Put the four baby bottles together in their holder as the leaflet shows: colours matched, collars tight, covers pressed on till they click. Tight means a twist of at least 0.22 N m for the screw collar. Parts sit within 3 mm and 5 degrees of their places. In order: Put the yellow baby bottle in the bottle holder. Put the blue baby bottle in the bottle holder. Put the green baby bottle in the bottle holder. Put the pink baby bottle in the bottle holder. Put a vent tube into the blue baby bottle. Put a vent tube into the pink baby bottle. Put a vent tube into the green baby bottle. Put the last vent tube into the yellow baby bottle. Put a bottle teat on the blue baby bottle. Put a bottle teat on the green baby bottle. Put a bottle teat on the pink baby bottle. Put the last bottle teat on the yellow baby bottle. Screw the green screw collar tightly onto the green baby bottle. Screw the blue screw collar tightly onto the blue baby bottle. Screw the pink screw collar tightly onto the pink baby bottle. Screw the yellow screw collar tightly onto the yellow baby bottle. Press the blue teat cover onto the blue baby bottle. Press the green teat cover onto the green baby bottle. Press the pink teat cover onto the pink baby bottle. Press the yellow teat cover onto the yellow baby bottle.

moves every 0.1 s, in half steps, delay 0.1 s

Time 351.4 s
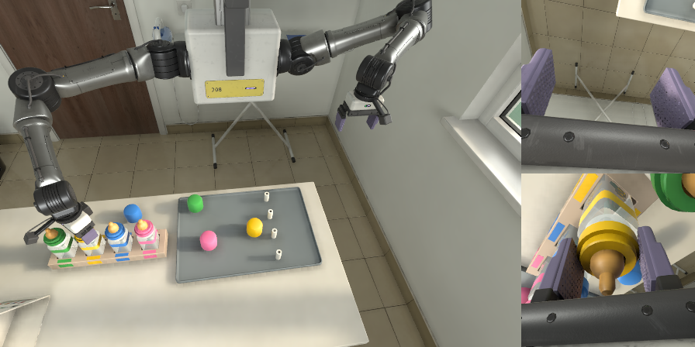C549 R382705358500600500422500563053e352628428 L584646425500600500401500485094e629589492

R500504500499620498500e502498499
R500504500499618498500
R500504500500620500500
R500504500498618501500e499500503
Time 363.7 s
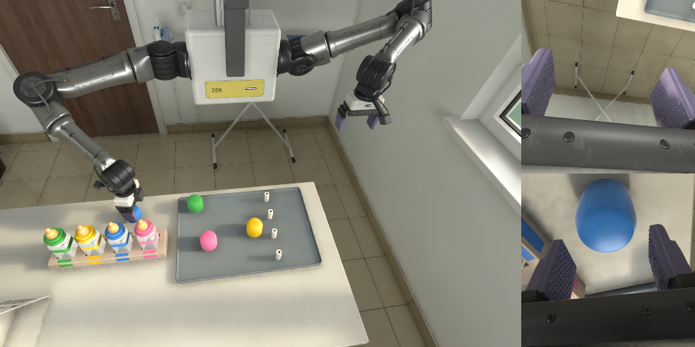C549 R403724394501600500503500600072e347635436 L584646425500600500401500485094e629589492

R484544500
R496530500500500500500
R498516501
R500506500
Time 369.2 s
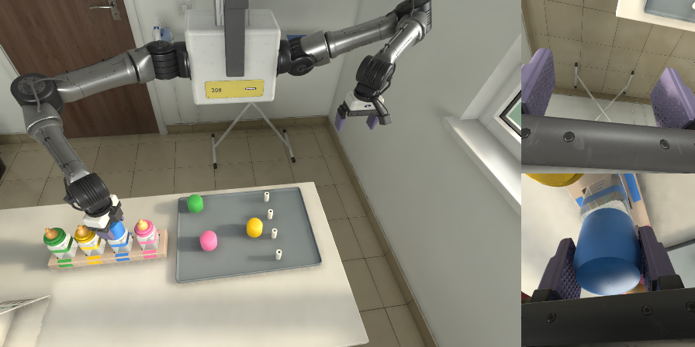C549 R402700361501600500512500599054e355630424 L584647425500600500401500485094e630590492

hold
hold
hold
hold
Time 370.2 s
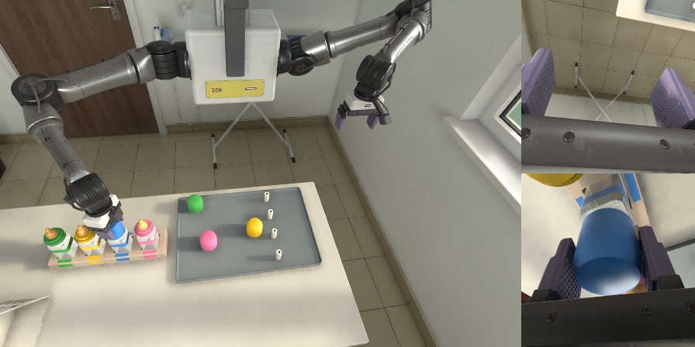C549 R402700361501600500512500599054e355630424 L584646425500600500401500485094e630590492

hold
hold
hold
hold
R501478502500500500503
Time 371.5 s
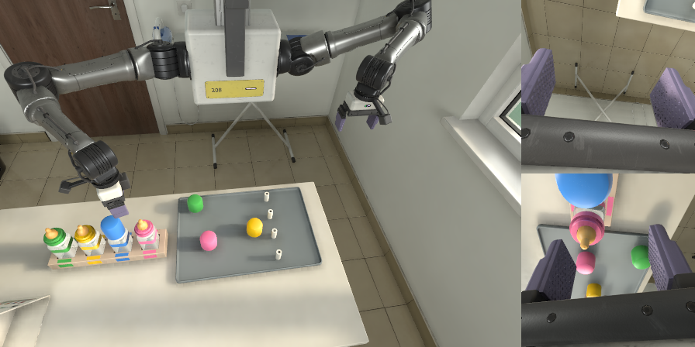C549 R413681372500600500450500587071e353623427 L584646425500600500401500485094e630590492

R586566581502432499500
R584572580502436499500
R584574580502436499500e540526450
R584574580500436500500e554524442
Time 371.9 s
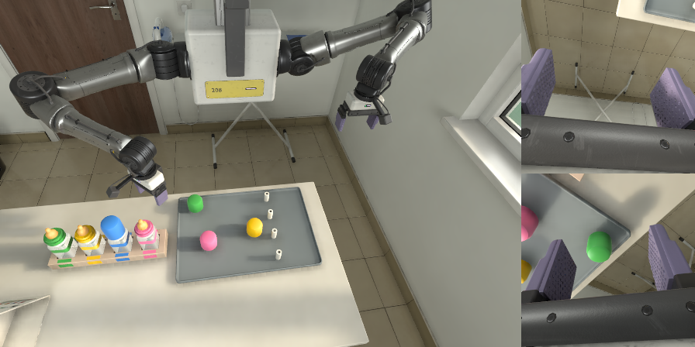C549 R431694389500600500414500552071e358628421 L584646425500600500401500485094e630590492

R583574576500436500500
R576574571502438499500
R564570564502444499500
R543558544500458500500
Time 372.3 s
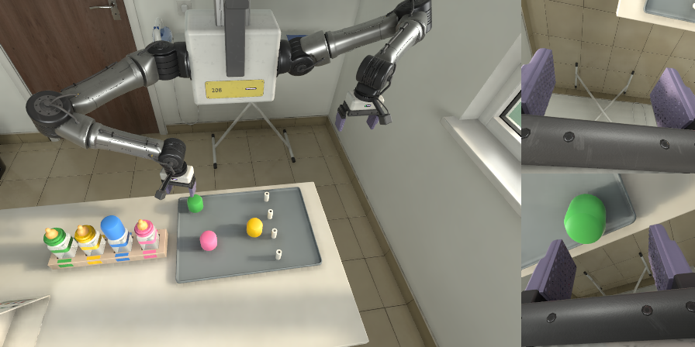C549 R447710405500600501400500508071e371635408 L584646425500600500401500485094e630590492

R523542523499472498500
R508522509
R499506503500496500500
hold
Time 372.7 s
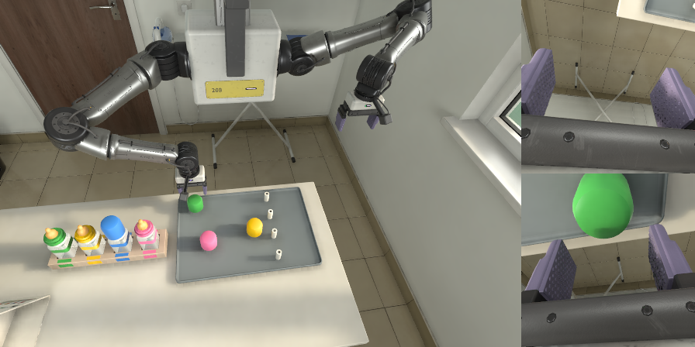C549 R454719412500600500401500485071e378642404 L584646425500600500401500485094e630590492

hold
R503514486
R505528474
R506544471e516516492
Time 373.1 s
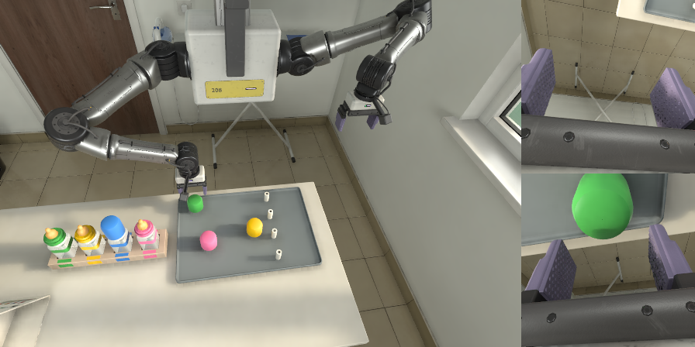C549 R454720411500600500401500485071e378642403 L584646425500600500401500485094e630590492

R504550476502500499476e515518493
R502544485
R501532495
R500516500
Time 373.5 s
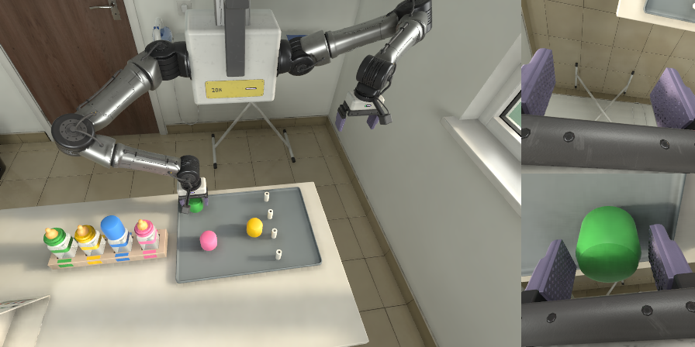C549 R455729406500600501401500485071e382646402 L584646425500600500401500485094e630590492

hold
hold
hold
R501484502
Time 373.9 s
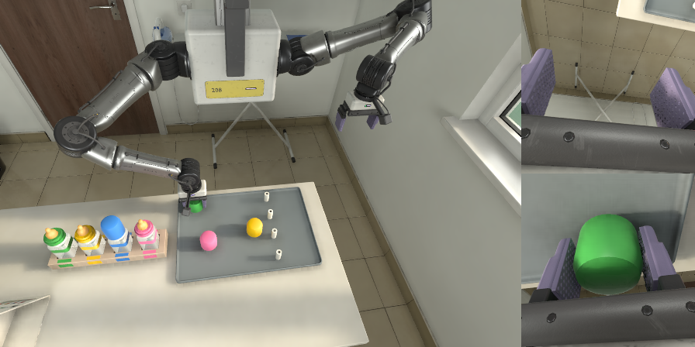C549 R455731406500600501401500485055e382647402 L584646425500600500401500485094e630590492

R503466501
R502450499498500501490
R499446498
R500458500
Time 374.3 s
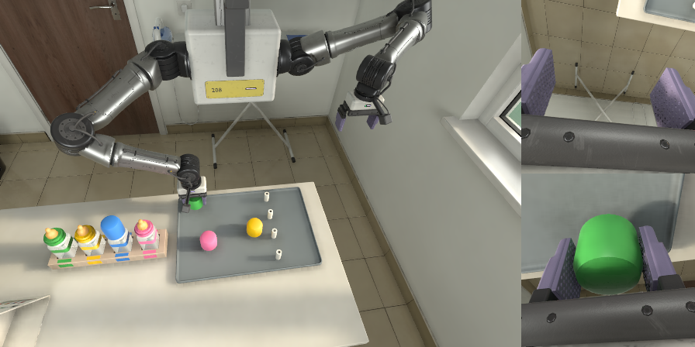C549 R455725406500600501401500485055e381644402 L584646425500600500401500485094e630590492

R500474500
hold
R500496500
hold
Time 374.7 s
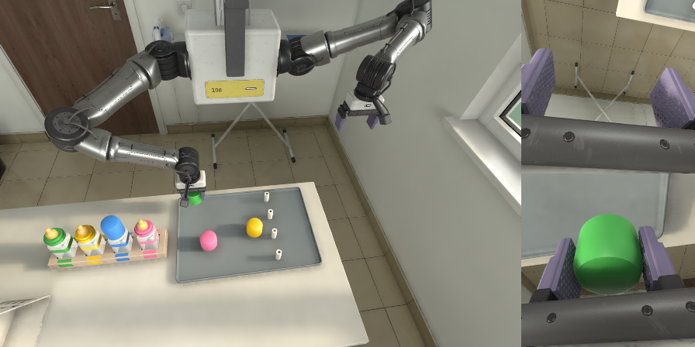C549 R455719406500600500401500485055e380641403 L584646425500600500401500485094e630590492

hold
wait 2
R497478499e496482500
R493452497e486462504
R477422488
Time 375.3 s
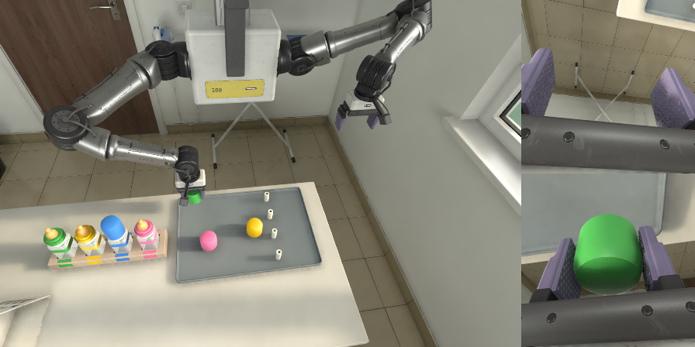C549 R455716406500600500401500485055e379639403 L584646425500600500401500485094e630590492

R455406480502502499500
R429410468
R407424458
R392444446
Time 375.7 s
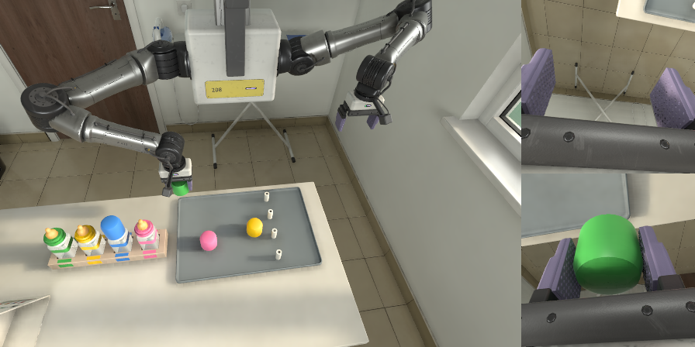C549 R444698401501600501401501486055e368628410 L584646425500600500401500485094e630590492

R385462441e429480583
R381478439e440494578
R379486435e453502568
R376490435e464510557
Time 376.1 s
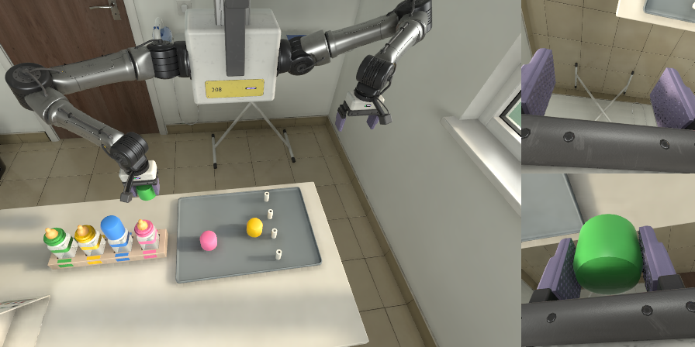C549 R420691388501600501401501486055e353624427 L584647425500600500401500485094e630589492

R377486432e472500547
R378488433
R378488438
R376488442
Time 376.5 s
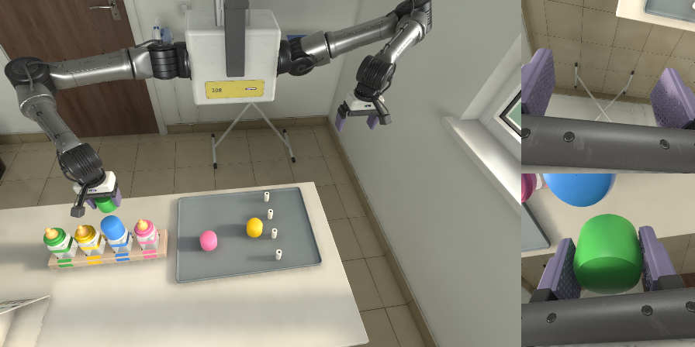C549 R395688374501600501401501486055e346625438 L584646425500600500401500485094e630590492

R374492443
R379494442
R388498446e508494486
R417506459
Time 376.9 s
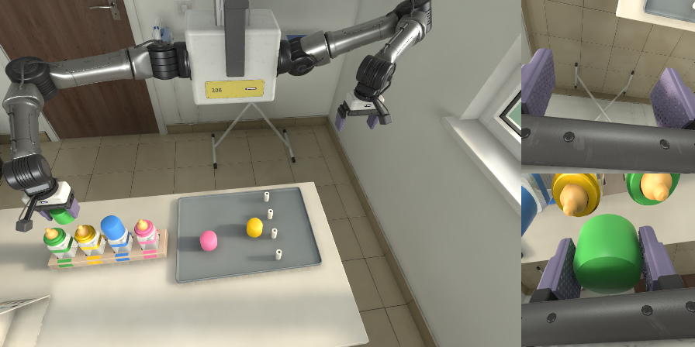C549 R370686363501600501401501486055e345627440 L584646425500600500401500485094e630590492

R450512472
R480512486
R494506494
hold
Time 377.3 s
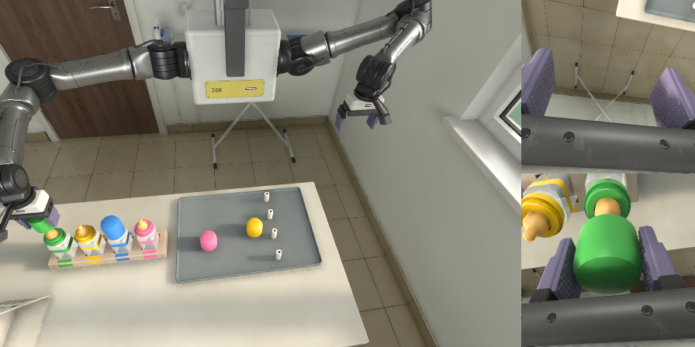C549 R360688358501600501401501486055e347626437 L584646425500600500401500485094e630590492

hold
R503514493
R504530488498502501500
R503544489
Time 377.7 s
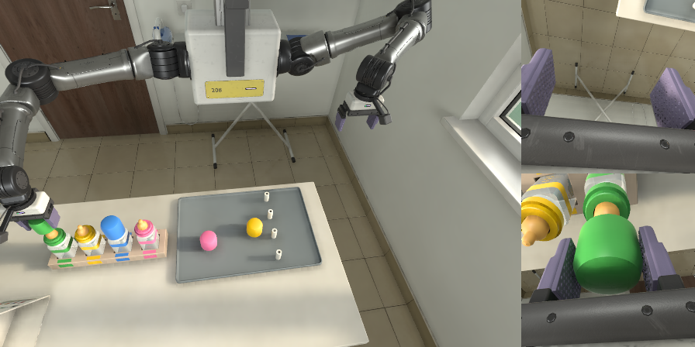C549 R360690357500600501401500486055e347626436 L584646425500600500401500485094e630590492

R501550495
R501544497
R502532499
R500522500
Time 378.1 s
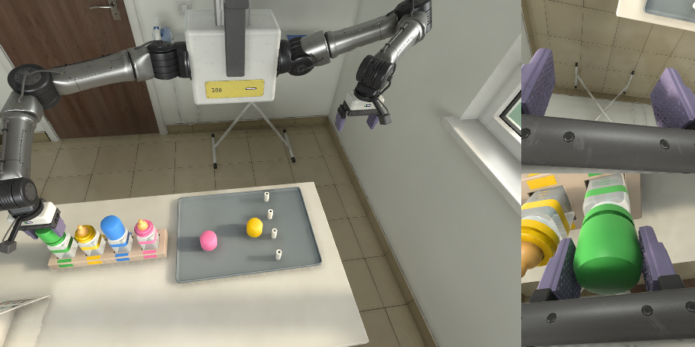C549 R361699356500600500401500487055e349629433 L584646425500600500401500485094e630590492

R498516501
R498514501
hold
hold
R501500502
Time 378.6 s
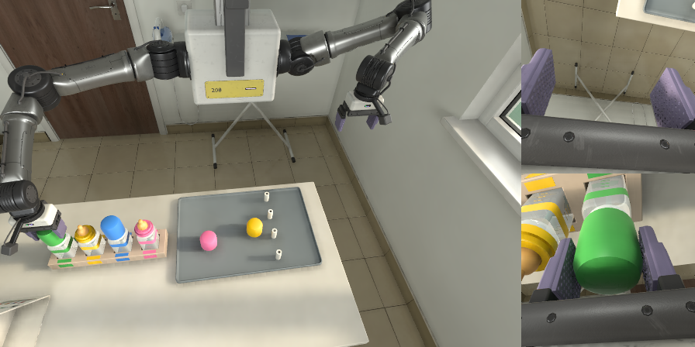C549 R361700356500600501401500487055e349629433 L584646425500600500401500485094e630590492

R501490502
R500486500
hold
hold
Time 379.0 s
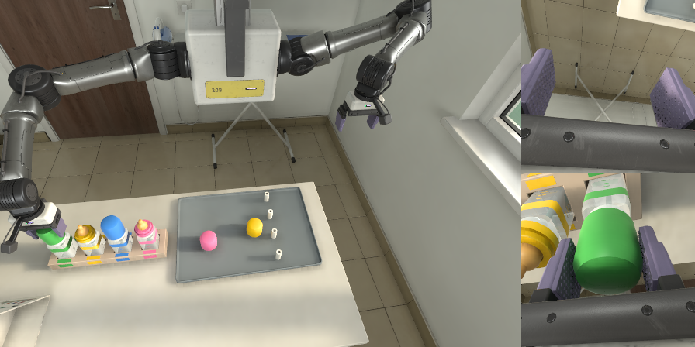C549 R361699356500600500401500487055e348629434 L584646425500600500401500485094e630590492

hold
R500504500
R500510500500500500515
R500508500500500500513
hold
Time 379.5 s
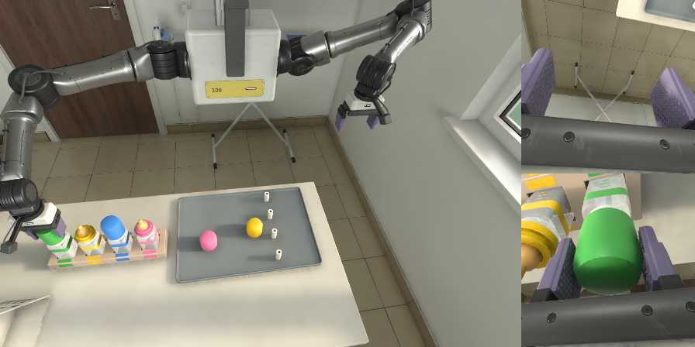C549 R361700356500600500401500487055e349629433 L584646425500600500401500485094e630590492

hold
hold
hold
hold
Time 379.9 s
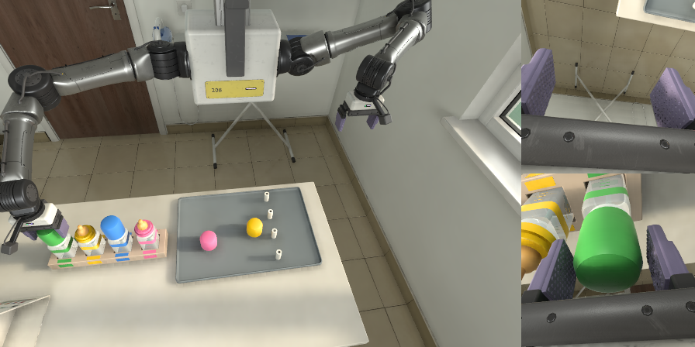C549 R361700356500600500401500487068e349630433 L584646425500600500401500485094e630590492

hold
R500478500500500500504
R502450499
R512416500e495474510
R529398501e496468509
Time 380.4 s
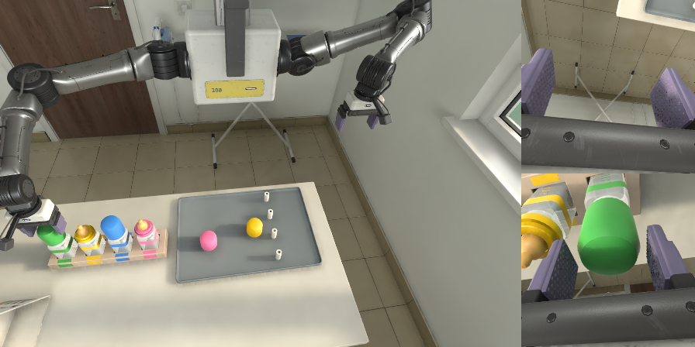C549 R361693356500600500401500487068e348628434 L584646425500600500401500485094e630590492

R566406509e499470505
R602432518e504480495
R626468522e512484481
R632502521e519488470
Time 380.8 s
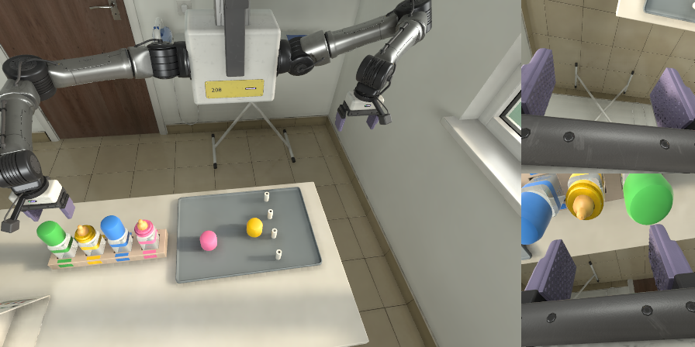C549 R376676358500600500401500487072e348623435 L584646425500600500401500485094e630590492

R633524520502498499500
R633532520
R632536521
R633536523e547500439
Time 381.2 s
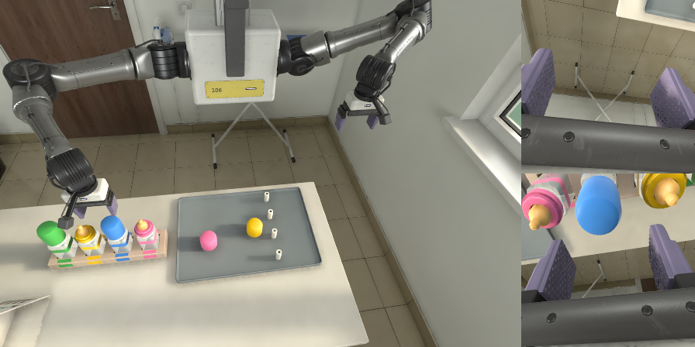C549 R403680363500600500401500486072e353621428 L584646425500600500401500485094e630590492

R630536522e553496437
R629536520e564500431
R626538520e569504433
R626538520
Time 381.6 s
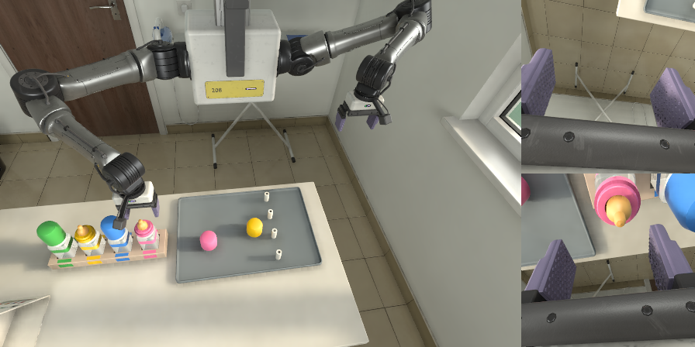C549 R430687367500600501401500486072e364621415 L584646425500600500401500485094e630590492

R624546519
R625550518
R615568517e593532441
R602582518e589542451
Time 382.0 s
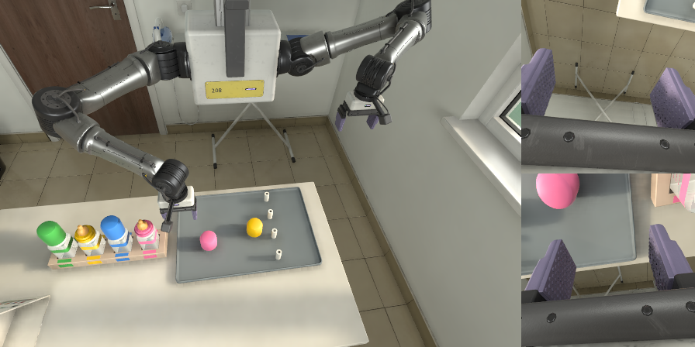C549 R456697371500600501401500486072e381624401 L584646425500600500401500485094e629590492

R575592516e577548465
R547590512
R521564504
R504540500
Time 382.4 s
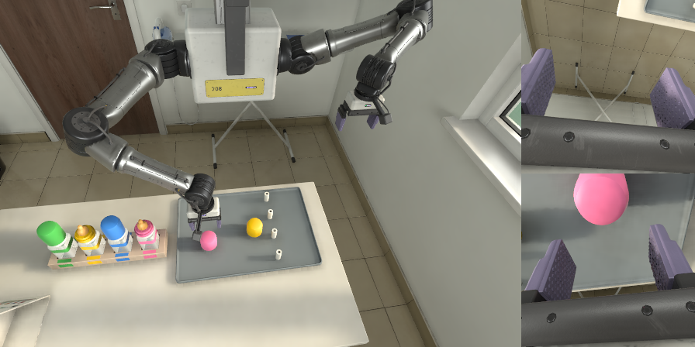C549 R470715374500600501401500486072e397634394 L584646425500600500401500485094e630589492

R499516498
hold
hold
hold
R501514486 Le498510504
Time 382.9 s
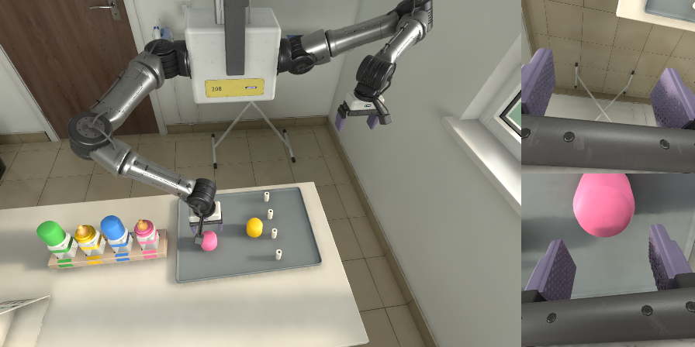C549 R470719374500600501401500486072e399637393 L584646425500600500401500485094e630589492

R502530473500498500500
R503546470
R503548475498500501476
R501546486
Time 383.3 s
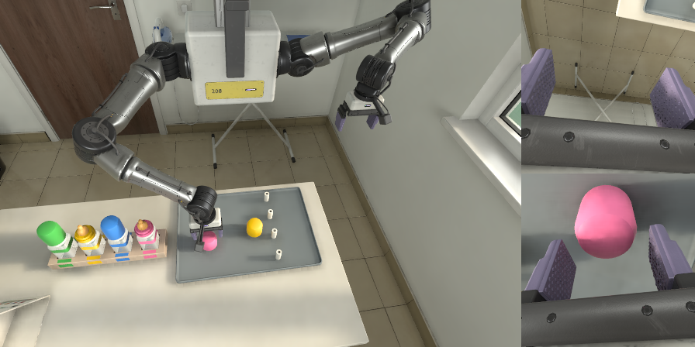C549 R471724370500600501401500485072e401641393 L584646425500600500401500485094e629590492

R500532496500500500500
R500516500
hold
hold
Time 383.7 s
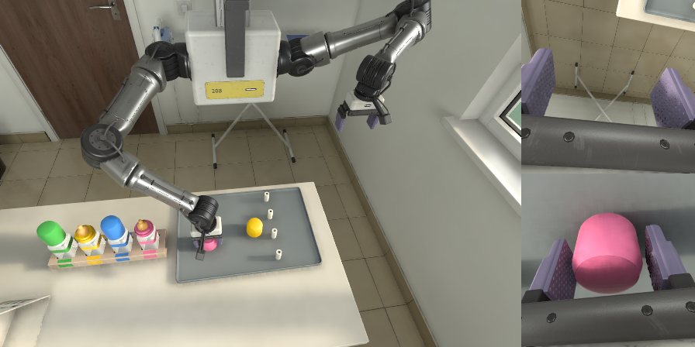C549 R471731368500600501401500486061e403646393 L584646425500600500401500485094e629590492

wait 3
R500500500500500500490
hold
hold
R501484502
R501466502
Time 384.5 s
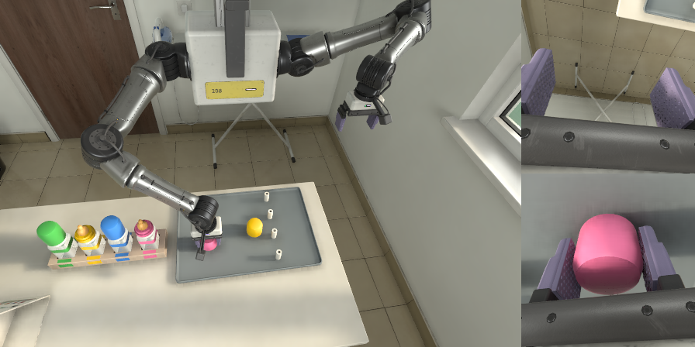C549 R471731368500600501401500486055e403646393 L584646425500600500401500485094e629590492

R500448500e492466498
R497446499e492464498
R497456499
R498474501
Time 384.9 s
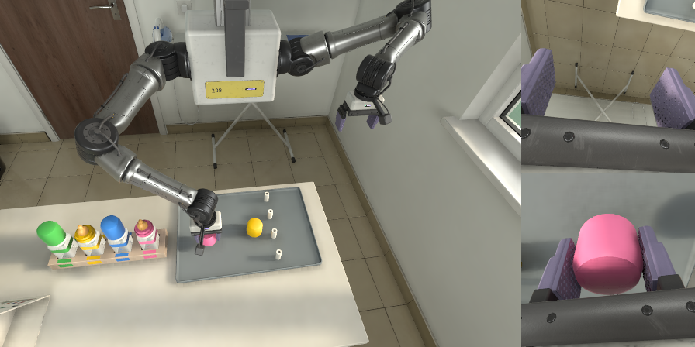C549 R471722368500600500401500486055e401640393 L584646425500600500401500485094e629590492

hold
hold
R502500499
hold
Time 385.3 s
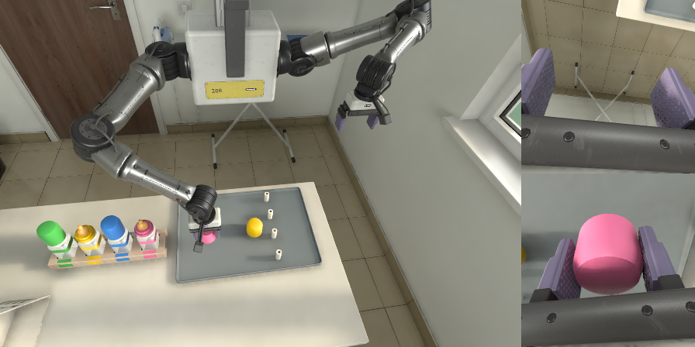C549 R471719368500600501401500486055e400638393 L584646425500600500401500485094e629590492

R500496500
R500476500
R497450499
R482418497
R459396494e452436517 Le500502500
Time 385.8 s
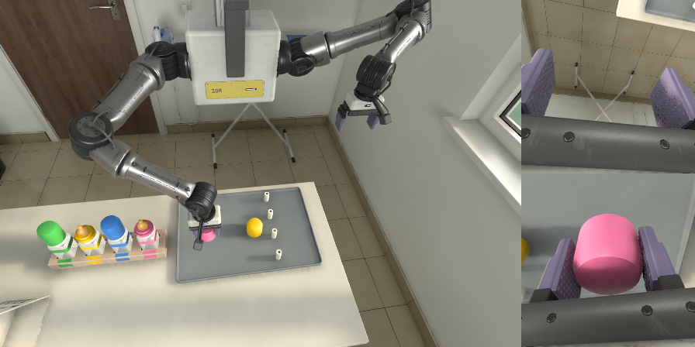C549 R471714368500600500401500486055e399636393 L584646425500600500401500485094e629590492

R427392495
R400404497
R377434502
R366462502e397482569
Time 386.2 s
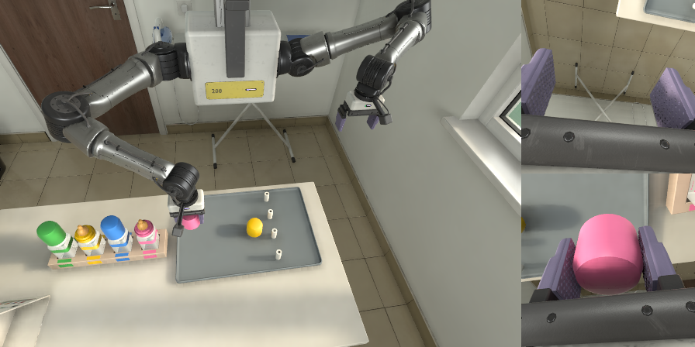C549 R457693367500600500401500486055e385624399 L584646425500600500401500485094e629590492

R363478498e407492570
R373484495e419494570
R408496495e445502552
R445510498
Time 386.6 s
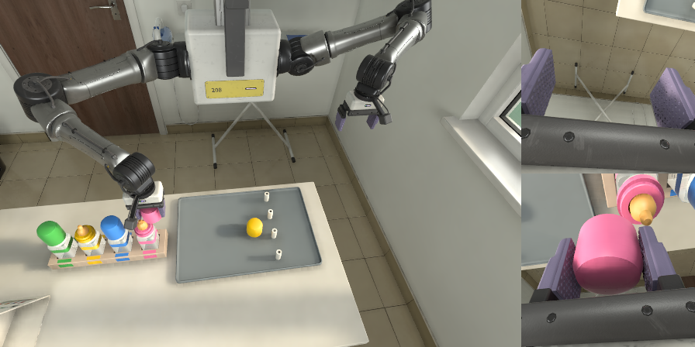C549 R430686367500600501401500486055e365622413 L584646425500600500401500485094e630590492

R477508500
hold
hold
hold
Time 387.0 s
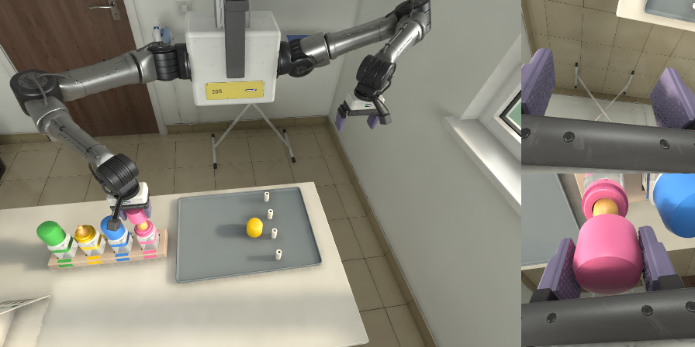C549 R423688366500600501401500486055e361623417 L584646425500600500401500485094e629591492

R503516493500502500500
R506532487
R507546489
R506548494
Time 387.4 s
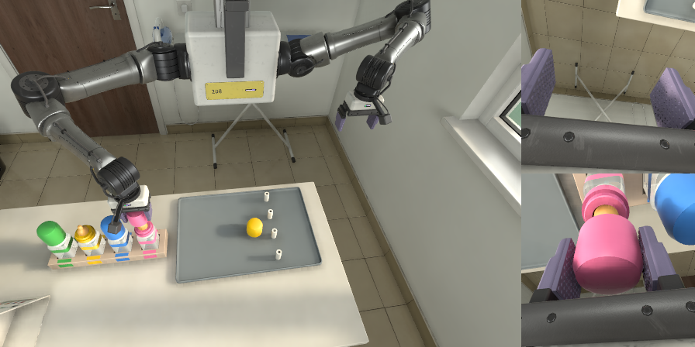C549 R423691365500600501401500486055e362624416 L584646425500600500401500485094e629591492

R502542499
R500530500
R500522500
R500518500
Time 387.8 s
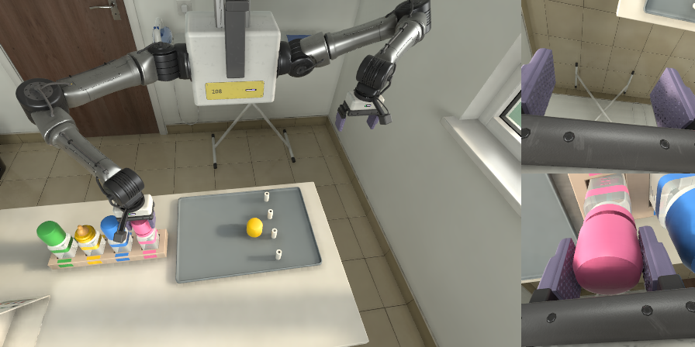C549 R424699365500600501401500486055e364628414 L584646425500600500401500485094e629591492

R500512500
hold
hold
R501498502
R501490502
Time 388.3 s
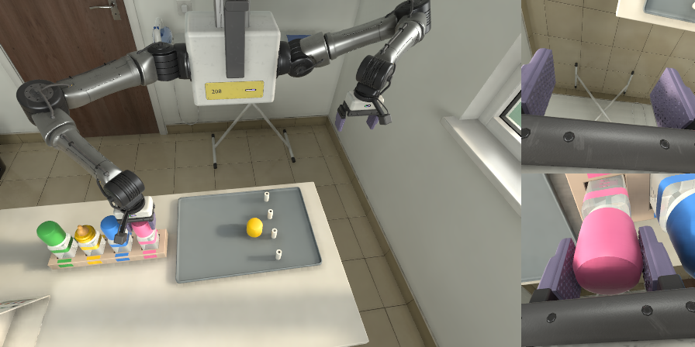C549 R424700364500600501401500486055e364628414 L584646425500600500401500485094e629591492

R501488502
R502490499
hold
hold
